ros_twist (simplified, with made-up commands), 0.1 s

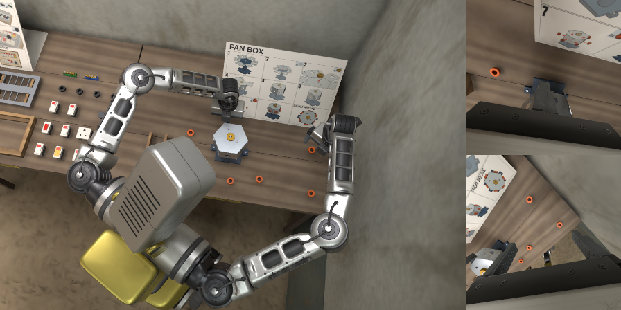R 563 -231 240, 0 0 -100, -9 -100 0, 110. L 512 109 95, -7 -3 -100, 49 -87 0, 0. Base. Camera 53 -214 1353, 28 17 -95, 61 -79 4

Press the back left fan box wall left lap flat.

right_twist: {linear: {x: 0.000, y: 0.000, z: 0.000}, angular: {x: 0.00, y: 0.00, z: 0.00}}
right_gripper: {position: 0.110}
left_twist: {linear: {x: -0.020, y: -0.017, z: 0.001}, angular: {x: 0.00, y: 0.00, z: 0.00}}
left_gripper: {position: 0.000}
cmd_vel: {linear: {x: 0.000, y: 0.000}, angular: {z: 0.00}}
